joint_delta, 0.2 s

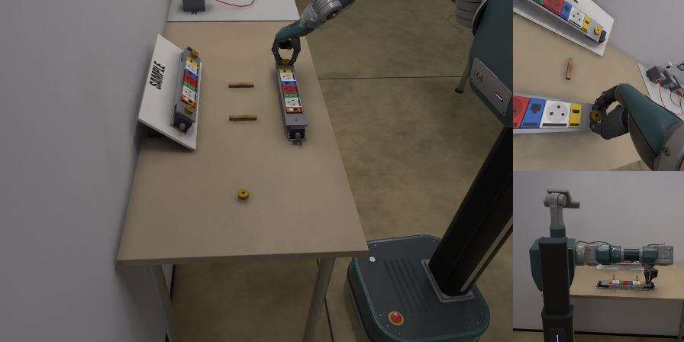R joints 71 101 -99 108 -131 38 -119, 396 -527 56, -1 1 -100, 87 -49 -1, 20, tips 14 30 125, 24 64 126, 6 65 126, -10 40 66, -21 39 59. Torso joints 639. Base. Camera 670 647 744, -11 -70 -70, -99 14 2

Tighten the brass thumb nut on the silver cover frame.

R512460497527414680773483t504527489i498488495m499485493r500500498l500500498 B500500500
